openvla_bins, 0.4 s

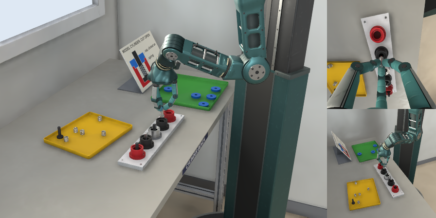R -5 -11 1498, -1 89 45, 46 40 -79, 5, tips 0 -11 152, 9 5 152, -10 6 152. Base. Camera 1576, 1 -90 -45

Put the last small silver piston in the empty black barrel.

127 133 130 128 128 128 0 128 128 128 128 128 128 128 128 128 128 128 128
